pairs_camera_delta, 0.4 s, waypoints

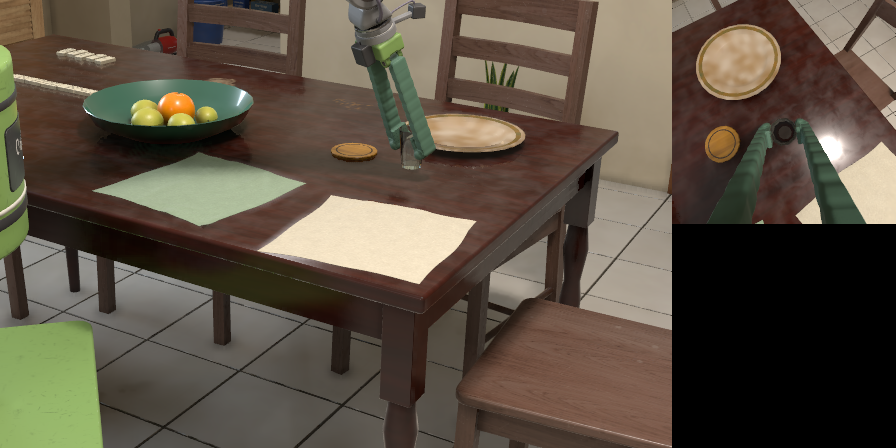R 134 -148 1891, 30 76 57, 59 32 -74, 47. Camera 655, 2 -92 -38

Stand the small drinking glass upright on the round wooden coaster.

position x=-42 y=-54 z=+36 rotation rx=-0.3 ry=-0.2 rz=+0.3 grip=-10
